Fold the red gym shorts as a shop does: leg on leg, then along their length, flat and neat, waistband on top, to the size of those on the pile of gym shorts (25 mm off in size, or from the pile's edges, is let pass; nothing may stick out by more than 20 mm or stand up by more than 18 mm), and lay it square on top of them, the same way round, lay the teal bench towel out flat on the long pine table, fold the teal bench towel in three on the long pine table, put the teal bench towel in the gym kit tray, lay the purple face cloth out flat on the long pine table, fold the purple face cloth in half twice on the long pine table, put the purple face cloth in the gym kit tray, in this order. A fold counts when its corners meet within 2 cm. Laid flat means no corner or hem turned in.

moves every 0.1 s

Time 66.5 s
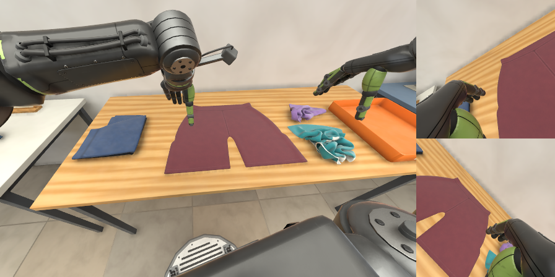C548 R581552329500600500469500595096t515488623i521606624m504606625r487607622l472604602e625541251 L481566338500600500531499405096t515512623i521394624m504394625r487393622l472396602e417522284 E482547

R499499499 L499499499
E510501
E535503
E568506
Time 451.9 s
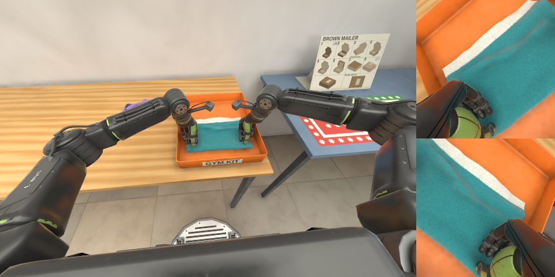C552 R535624342497588452483546587013t515533624i522561625m504561625r487561621l472563609e603555299 L483624338511588454498454411013t515467624i521439626m504439626r488438622l472436609e411577298 E495552

R500500491 L499500491
R500500492i499500500r501501500 L500500492m500500499
R500500493i500500501m500499500 L500500493
R500500495 L500500495i500501499m500500499
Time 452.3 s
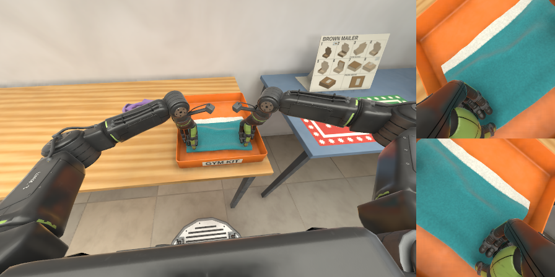C552 R535624339497588452483546587013t515533624i521561625m504562625r488561621l472563609e605555298 L483624335511588454498453411013t515467624i521439626m504439625r488439621l472436609e410577297 E495552

hold
Rr499500500
Li500500501
Lm501501501
R500500496m500499500 L499500497
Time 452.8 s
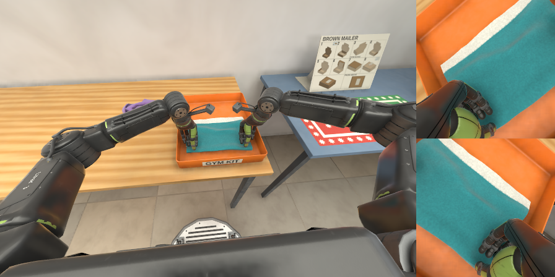C552 R535624339497588452483547587013t515533624i521561626m504561625r487561621l472563609e605555298 L483624335511588453498453412012t515467624i521440626m504439625r488439621l472436609e410577297 E495552

R500500495 L499501496
R500500494r500500501 L500501495
R500500494 L500500494
R500500494 L500500493
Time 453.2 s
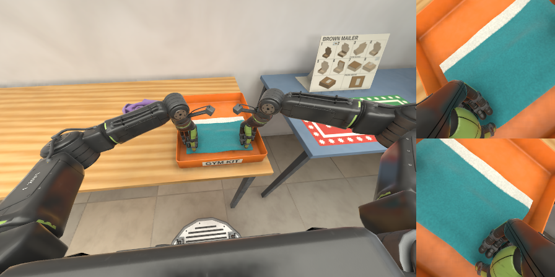C552 R536624337497588452483546587012t515533624i521561626m504560625r487561622l472563609e606555297 L483624333511588454498453412012t515467624i521440626m505440626r488439621l472436609e409578297 E495552

R500500493 L500500493m499499500
R500500493r501499500 L500500493
R500500493 L500499493
R500500492 L500499493
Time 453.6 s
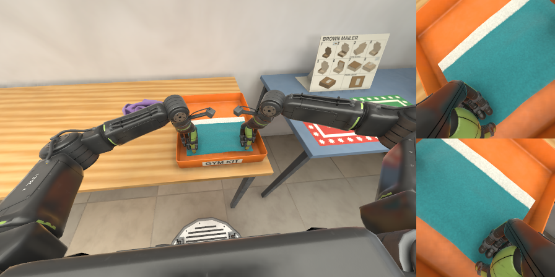C552 R536624335497588452483546587012t515533624i521560626m504560625r488560622l472563609e607555296 L484624330511588453498453412012t515467624i521440626m504439625r488439621l472436609e408578296 E495552

R500500492r500500499 L500499493
R500500491 L500500492
R500499491 L500500492
R500499491 L501499492
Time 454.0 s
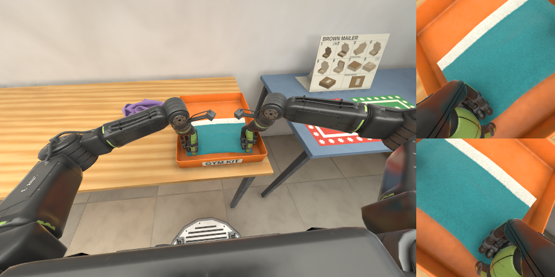C552 R536624331497588452483547587012t515533624i521560626m504560625r488560621l472563609e608556295 L484624328511588453498453412012t515467624i521440626m504439625r488439622l472436609e407579296 E495552

R500499492m500501501 L501499492
L500499494
Rm500501500 Lm501501500
R499499499 Lr500499500
L499500499
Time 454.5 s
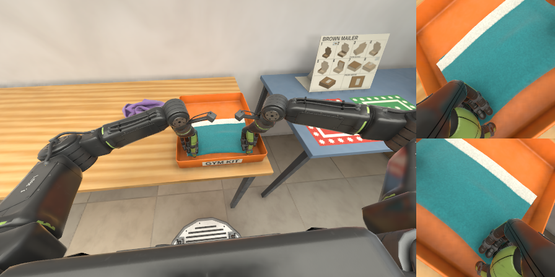C552 R536624330497588452483547587013t515533624i521560626m504561625r488561621l472563609e609556294 L484624326511588453498453412012t515467624i521440626m505440625r488439621l472436609e407579296 E495552

hold
hold
R499494499 L499495499
R499489500e498493502 L499490500m499500500
R498485501 L499485501
